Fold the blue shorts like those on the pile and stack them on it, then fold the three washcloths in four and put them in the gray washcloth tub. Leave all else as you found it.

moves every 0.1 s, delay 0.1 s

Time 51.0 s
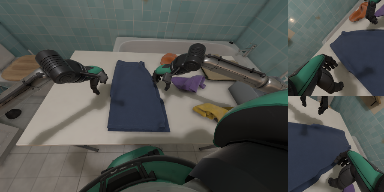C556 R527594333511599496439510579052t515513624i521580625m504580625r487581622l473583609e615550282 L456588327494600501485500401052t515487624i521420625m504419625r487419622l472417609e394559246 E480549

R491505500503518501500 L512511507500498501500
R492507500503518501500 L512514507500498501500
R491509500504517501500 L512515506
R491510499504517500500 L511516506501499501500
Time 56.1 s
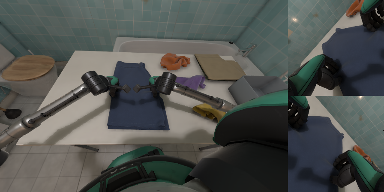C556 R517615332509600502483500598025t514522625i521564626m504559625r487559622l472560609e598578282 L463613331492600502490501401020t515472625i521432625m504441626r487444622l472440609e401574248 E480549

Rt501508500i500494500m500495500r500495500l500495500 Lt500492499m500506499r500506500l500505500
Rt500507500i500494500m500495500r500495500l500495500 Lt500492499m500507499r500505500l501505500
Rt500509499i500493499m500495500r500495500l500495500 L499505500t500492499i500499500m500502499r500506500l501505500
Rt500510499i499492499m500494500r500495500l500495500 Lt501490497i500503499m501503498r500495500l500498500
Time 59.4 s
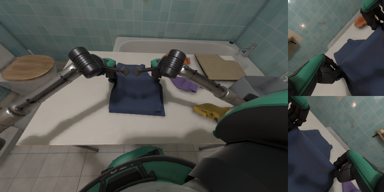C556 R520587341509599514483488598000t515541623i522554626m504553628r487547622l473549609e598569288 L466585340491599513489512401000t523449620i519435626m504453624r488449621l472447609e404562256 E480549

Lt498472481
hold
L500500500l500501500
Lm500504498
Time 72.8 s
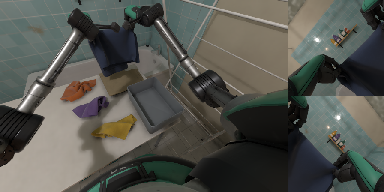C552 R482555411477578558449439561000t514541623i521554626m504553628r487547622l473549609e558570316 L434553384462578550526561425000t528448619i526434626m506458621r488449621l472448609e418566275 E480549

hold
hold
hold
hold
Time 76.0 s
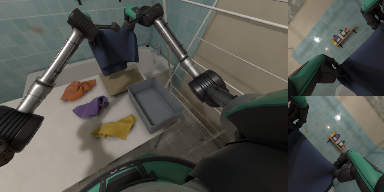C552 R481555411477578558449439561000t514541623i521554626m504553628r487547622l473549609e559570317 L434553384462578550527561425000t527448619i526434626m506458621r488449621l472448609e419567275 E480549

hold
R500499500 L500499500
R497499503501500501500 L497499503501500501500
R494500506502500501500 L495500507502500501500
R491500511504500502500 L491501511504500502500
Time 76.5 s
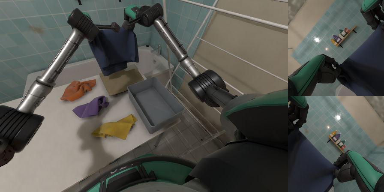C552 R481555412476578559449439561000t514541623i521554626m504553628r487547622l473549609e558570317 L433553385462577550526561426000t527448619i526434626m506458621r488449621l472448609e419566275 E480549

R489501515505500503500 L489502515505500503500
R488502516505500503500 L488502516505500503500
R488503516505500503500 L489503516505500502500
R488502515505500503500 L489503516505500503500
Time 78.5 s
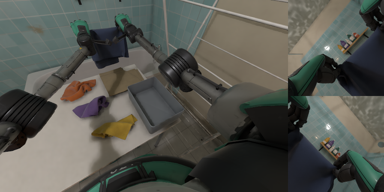C552 R462565439467555577461418541000t514542623i521554626m504553628r487547622l473549609e528553320 L414563413451555568515582445000t526447619i523434626m506458621r488449621l472448609e429559282 E480549

hold
hold
hold
hold
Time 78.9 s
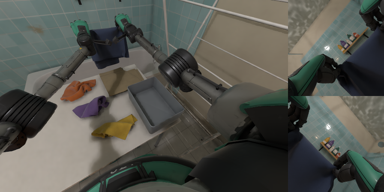C552 R461565439467555577461418541000t514542623i521554626m504553628r487547622l473549609e528553319 L414563413451555568516582444000t526447619i523434626m506458621r488449621l472448609e429559281 E480549

hold
hold
hold
hold
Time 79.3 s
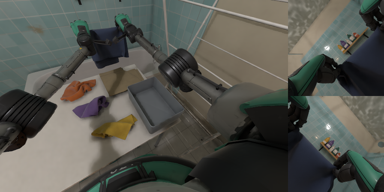C552 R461565439467555577461418541000t514542623i521554626m504553628r487547622l473549609e528553319 L414563413451555568516582444000t526447619i523434626m506458621r488449621l472448609e429559281 E480549

hold
hold
hold
hold
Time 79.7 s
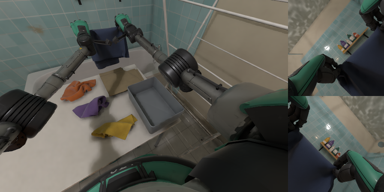C552 R461565439467555577461418541000t514542623i521554626m504553628r487547622l473549609e528553319 L414563413451555568516582444000t526447619i523434626m506458621r488449621l472448609e429559281 E480549

hold
hold
hold
hold
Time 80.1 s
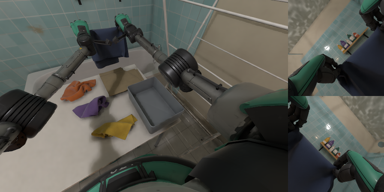C552 R461565439467555577461418541000t514542623i521554626m504553628r487547622l473549609e528553319 L414563413451555568516582444000t526447619i523434626m506458621r488449621l472448609e429559281 E480549

hold
hold
hold
hold
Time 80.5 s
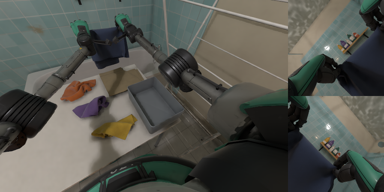C552 R461565439467555577461418541000t514542623i521554626m504553628r487547622l473549609e528553319 L414563413451555568516582444000t526447619i523434626m506458621r488449621l472448609e429559281 E480549

R501502499 L501503498
R502507498499500499500 L501508497500500500500
R503513496498499499500 L502513496499500499500
R504515495498499499500 L503514495498500499500
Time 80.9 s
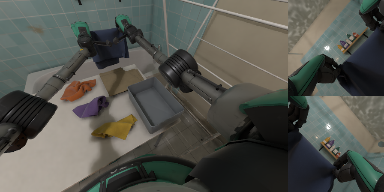C552 R462566439467555576460418542000t514542623i521554626m504553628r487547622l473549609e528554319 L414565412451555568516582444000t526447619i523434626m506458621r488449621l472448609e429560281 E480549

R506515493497500498500 L504515492497500498500
R506514491496500497500 L505515490496500498500
R507514490495500497500 L505513489496500497500e492509493
R506514489495500498500 L506513489495500497500
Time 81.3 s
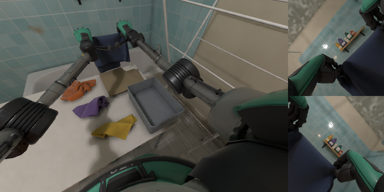C552 R464574436469561573457422546000t514542623i521554626m504553628r487547622l473549609e534563318 L416573409453560565518578440000t526447619i523434626m506458621r488449621l472448609e426566278 E480549

R506514489495500498500 L505514489495500497500
R505515491495500497500 L505516491495500497500
R505516492495500497500 L505516492495500497500
R505516493495500497500 L504517492495500497500
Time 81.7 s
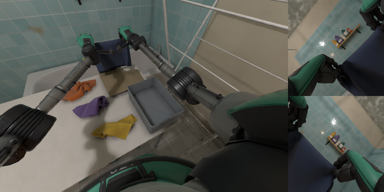C552 R466580432471567569455427551000t514542623i521554626m504553628r487547622l473549609e538568317 L419579405456566561521573435000t526447619i523434626m506458621r488449621l472448609e425569276 E480549

R504516492495500497500 L504516492495500497500
R504515492495500497500 L504516492495500497500
R505516491495500497500 L505514491495500497500
R506515491495500497500 L505514491494500497500
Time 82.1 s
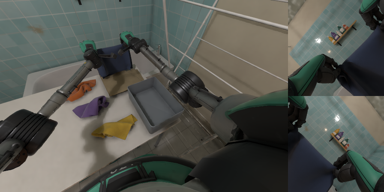C552 R468589428474574563451434557000t514542623i521554626m504553628r487547622l473549609e541572315 L421587401459573555524566429000t526447619i523434626m506458621r488449621l472448609e424572274 E480549

R505514490494500497500 L506514490494500497500
R506514490494500497500 L506513490495500497500
R506513490495500497500 L505513490495500497500
R506513489495500497500 L505514489494499497500
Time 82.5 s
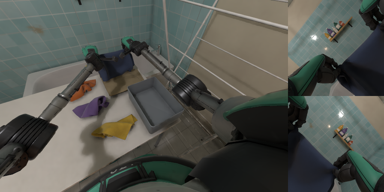C552 R470594424477579557449440562000t514542623i521554626m504553628r487547622l473549609e544574314 L423593397462578550526560425000t526447619i523434626m506458621r488449621l472448609e424575272 E480549

R506513489494500497500 L506513488494500497500
R507513489494500497500 L507513488494500497500e496504496
R507513488494500497500 L506513488494500497500
R507512488494500496500 L506512488494500496500
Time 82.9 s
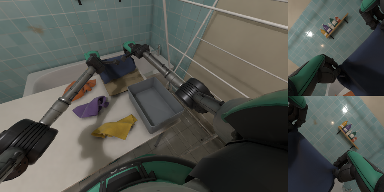C552 R473601419481584551446448566000t514542623i521554626m504553628r487547622l473549609e547577313 L426599392466584542529552420000t526447619i523434626m506458621r488449621l472448609e423577270 E480549

R507512488494500496500 L507512487494500496500
R507511488495499497500 L507511487495500497500
R506509489496499498500 L506509489496500498500
R505506492497500498500 L504506492496500498500
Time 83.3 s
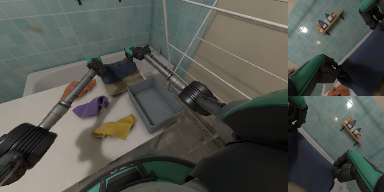C552 R476606414485589543444456570000t514542623i521554626m504553628r487547622l473549609e551579311 L429605387470589536531544416000t526447619i523434626m506458621r488449621l472448609e423579268 E480549

R503503496
R500501499499500499500
R500500500 L500500500
hold
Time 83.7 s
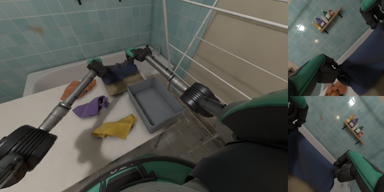C552 R478608412487590541443459571000t514542623i521554626m504553628r487547622l473549609e552580311 L430606385472590532532541414000t526447619i523434626m506458621r488449621l472448609e422580267 E480549

hold
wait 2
R501501498499500500500 L501501497499500500500
R502504495497500499500e505498501 L503504495498500499500
R504507492496500498500 L504507492496499498500
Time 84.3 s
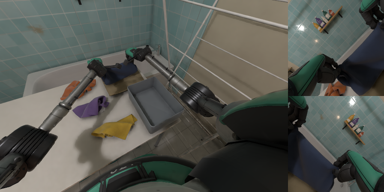C552 R478608411487591540443460572000t514542623i521554626m504553628r487547622l473549609e552580311 L430607384472591532532540414000t526447619i523434626m506458621r488449621l472448609e423580267 E480549

R505509491496500497500 L505508491495499497500
R506511490495500497500 L506510490495500497500
R505510489494500497500 L506510489495500497500
R505510489494500497500 L506510489494500497500
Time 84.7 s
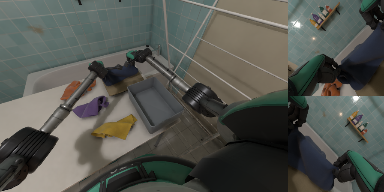C552 R480612407490593534441467574000t514542623i521554626m504553628r487547622l473549609e555580310 L432611380475593526534534412000t526447619i523434626m506458621r488449621l472448609e423582266 E480549

R506510489495500497500 L505509489494500497500
R506510490495500497500 L506510489495500497500
R506510490494500497500 L506510489495499497500
R506510489494500497500 L506509490494500497500
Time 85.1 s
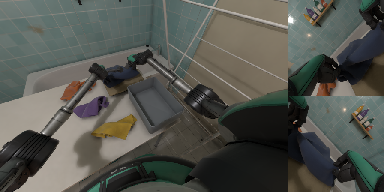C552 R483617402495596526440476577000t514542623i521554626m504553628r487547622l473549609e557582309 L435616375480596518535524410000t526447619i523434626m506458621r488449621l472448609e423584264 E480549

R505510489495500497500 L506509490494500497500
R505510490495500497500 L506510489495500497500
R506510490495500498500 L506510489495500497500
R506510489496500498500 L506510489495500498500
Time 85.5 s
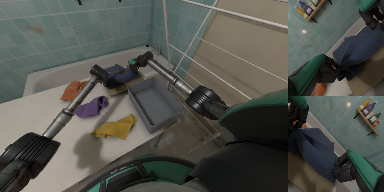C552 R485622398499598519440484578000t514542623i521554626m504553628r487547622l473549609e558582309 L438620371484598511536516408000t526447619i523434626m506458621r488449621l472448609e424585263 E480549

R506510489496500498500 L506509489496500498500
R506509489496500498500 L506509488496500498500e498502496
R506509489496500497500 L506510489496500497500
R505508491496500498500 L505508491496500498500
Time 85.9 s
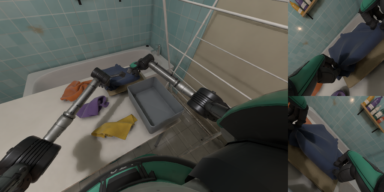C552 R488626393502599513439490579000t514542623i521554626m504553628r487547622l473549609e560584307 L440624366487599505537510407000t526447619i523434626m506458621r488449621l472448609e424587262 E480549

R504505494497500499500 L503506493497499499500
R503502497
hold
L500500499
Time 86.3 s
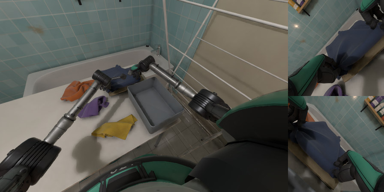C552 R490629390504599509439495579000t514542623i521554626m504553628r487547622l473549609e562584306 L442627363489599501537506407000t526447619i523434626m506458621r488449621l472448609e424588261 E480549

hold
hold
R501500499500500499500 L501501499499500499500
R502502497499500499500 L502502497
R504503496499500498500 L503504495498500499500
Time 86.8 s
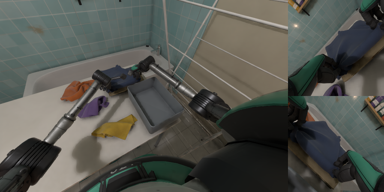C552 R490629389504599509439496579000t514542623i521554626m504553628r487547622l473549609e562584306 L443627363490599501537505407000t526447619i523434626m506458621r488449621l472448609e424588260 E480549

R505503495498500498500 L504504494498500499500
R504503495 L504504495498500499500
R503503496499500499500 L503503496498500499500
R502502498
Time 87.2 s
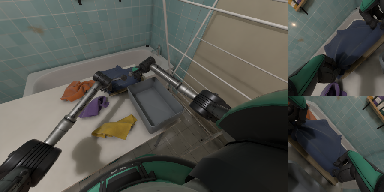C552 R491630388506600507439498579000t514542623i521555626m504553628r487547622l473549609e563585306 L444628361491600499537502407000t526447619i523434626m506458621r488449621l472448609e424589260 E480549

L500501499
L500501499
hold
Rt507537479i497473487 Lt495475483i497527489l500499500
Rt504524488i498484492m501491493r499507501l498506501 Lt493487492i497519493m499495501r499494501l499494501
Rt502497499i499507499m500509497r499517501l497518502 Lt490514503i497503498m500480504r500487501l498484501
Rt501477502i500518500m500518498r499525500l499525500 Lt489534505i498492499m500471504r500477501l500478500
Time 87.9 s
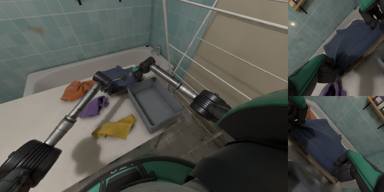C552 R492630388507600507439498579000t514542623i521555627m504553628r487549622l472550610e563585306 L444629360491600498537502407000t526447619i523433626m505458621r488448621l472446609e424589260 E480549

Rt501473502i501520499m500522499r501518500l501519499 Lt490537505i500490499m499468504r500482500
Rt500474501i501517499m500517500r502509499 Lt493532502i500488500m498478501r500487499l501489499
Rt500491500i500507499m500507500r501507499l502506499 Lt497514500i500493500m499491500l501495499
Rt500499500i500501500r500505499 Lt500501500i500499500m500499500
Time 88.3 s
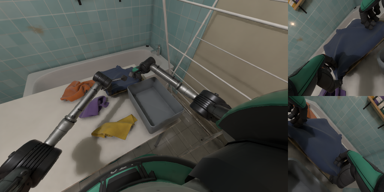C552 R492631387507600507439499579043t515517624i521576626m504575626r487572622l471574610e563585306 L444629360491600498537501407043t515483624i521424625m504424625r487426622l472424610e424589260 E480549

Rt500503500m500499500 Lt501495500i500502500
Rl500501500
Ri500499500
hold
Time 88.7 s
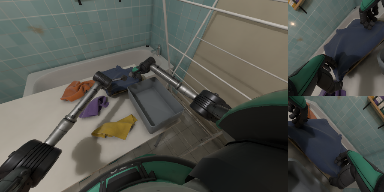C552 R492631388507600507439498579045t515517624i521577626m504576626r487577621l473578609e563585306 L444629360491600498537501407044t514483624i521424625m504423625r487423621l472422609e424589260 E480549

L500500500
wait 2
R500497500 L500496500
R499493500 L499493501
R499488501499500500500 L498489501500501500500
R499486501 L498486501
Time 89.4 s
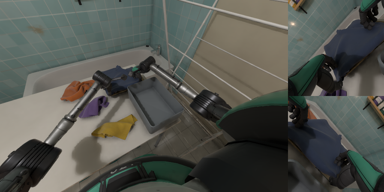C552 R492629388507600507439498579044t515517624i521576625m504576626r487577621l473578609e563585306 L444628361491600498537501407044t515483624i521424625m504423625r487423621l472422609e424589260 E480549

R498485501 L498484501499500499500
R499485501 L498485501
R499487501499500500500 L499487502
R499491501 L500491501
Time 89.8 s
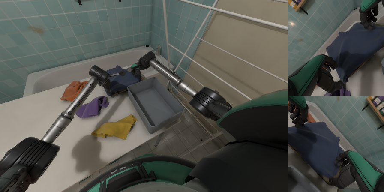C552 R491623388507600506439499579044t515517624i521576625m504576626r487577621l473578609e562583308 L443622361492600497537500407044t515483624i521424625m504423625r487423621l472422609e423587261 E480549

L500495500
hold
R500499500
hold
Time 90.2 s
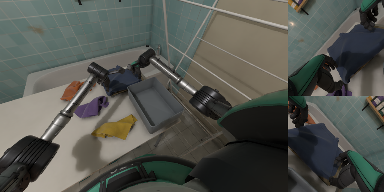C552 R491621388507600505439500579044t515517624i521576625m504576626r487577621l473578609e562582308 L443619361492600497537500407044t515483624i521424625m504423625r487423621l472422609e423586262 E480549

hold
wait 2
L500501500
hold
L501500500
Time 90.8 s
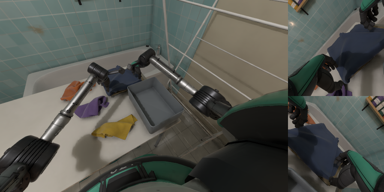C552 R491621389507600505439500579044t515517624i521576625m504576626r487577621l473578609e562582308 L443619361492600497537500407044t515483624i521424625m504423625r487423621l472422609e423586262 E480549

hold
hold
R500492499500501500500t500505500i500495500m500495500r500495500l500495500 L497493497500502500500t501499500r500502500l500502500
R500483499 L493487494500503499500t501492499i500504500m500502500
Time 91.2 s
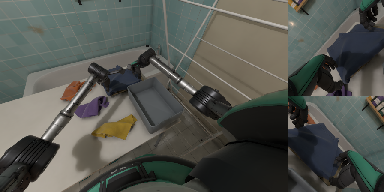C552 R491620388507600505439500580042t515518624i521575625m504575626r487576621l473577609e562582308 L443618361492600497535500407044t515482624i521424625m504423625r487424621l472422609e423586262 E480549

R499473498499501501500 L488481490500504499500t500498500i500502500
R499468497498502501500t500503500i500498500 L485477486501506498500t500494500i500503500
R500469498499502501500t500510498i500494499m500497499 L484476484501507498500t500502501i500499500m500501500
R500474498499502501500t500499500i500499500m500499500 L483479483500507498500e477497487
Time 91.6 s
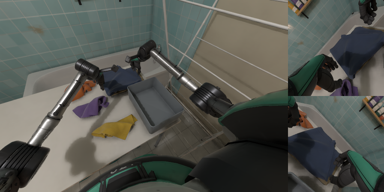C552 R490609388506600504441500581034t515523624i521571625m504571625r487572621l473574609e562580310 L438611357494600499529501404036t515477624i521427625m504425625r487425621l472423609e418586259 E480549

R500479497499502501500t500498501i500501500 L483483482499507499500i500499500
R501482495499503502500m500501500 L482485481500507499500t500502500
R504485493499503502500 L482486479500507498500
R505486491499503501500 L482486477500508498500
